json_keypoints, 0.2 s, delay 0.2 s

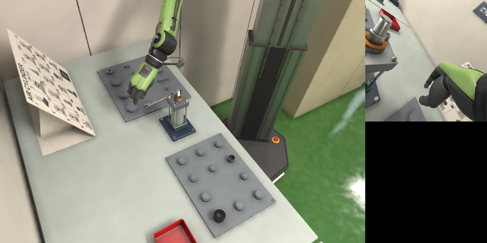R 360 -550 108, 5 -28 -96, 91 -38 15, 13, tips 15 27 125, 16 66 126, 6 43 74, -10 40 66. Base. Camera 1085 -334 881, -64 -5 -77, -11 99 3
{"arm": {"points": [354.5, -516.9, 222.8, 344.9, -544.0, 105.1, 375.1, -556.6, 110.2], "thumb": [14.9, 26.8, 124.5], "index": [15.5, 66.4, 125.6], "middle": [6.3, 43.4, 74.1], "ring": [-9.8, 39.9, 66.4]}, "base": [0.0, 0.0, 0.000]}

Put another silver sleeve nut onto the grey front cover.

{"arm": {"points": [291.3, -554.1, 197.0, 281.8, -583.8, 79.8, 315.4, -590.2, 83.8], "thumb": [14.9, 26.2, 124.5], "index": [15.0, 67.4, 125.6], "middle": [6.2, 43.2, 74.2], "ring": [-9.8, 39.9, 66.5]}}
